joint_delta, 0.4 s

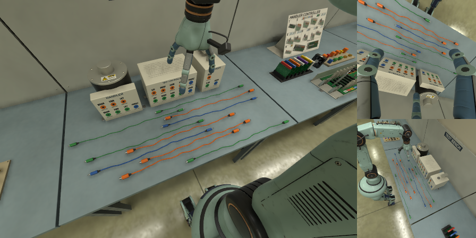R joints 0 -8 97 4 80 -85, 372 15 395, 5 7 -100, 10 99 7, 142, tips 0 -82 147, 71 41 147, -71 41 147. Torso joints 280. Base. Head -22 55. Camera 39 183 670, 53 -22 -82, -38 -93 0

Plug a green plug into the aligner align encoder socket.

R577581519661298610500i500500500m500500500 B500500500
